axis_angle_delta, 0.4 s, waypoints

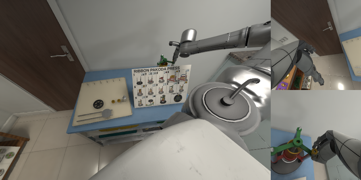R 474 -691 226, 0 1 -100, 56 -83 0, 19, tips 16 32 134, 26 68 135, 7 67 135, -11 47 60. L 582 313 465, 0 0 -100, -100 0 0, 104, tips 9 10 133, 25 -112 135, 7 -113 135, -11 -113 131. Base. Head -35 50. Camera 117 -45 641, 52 -36 -77, -57 -82 0

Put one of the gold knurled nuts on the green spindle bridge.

right position: 0.0 0.1 0.0; rotation: -0.01 0.01 -1.00 49.1; gripper: 0.5; thumb: -0.3 0.9 -0.3; index: -0.1 -0.4 -0.1; middle: 0.0 -0.8 -0.3; ring: 0.0 0.0 0.0
left position: 0.0 0.0 0.0; rotation: -0.94 -0.34 -0.09 0.1
base: 0.0 0.0 0.0
head: 0.1 0.0
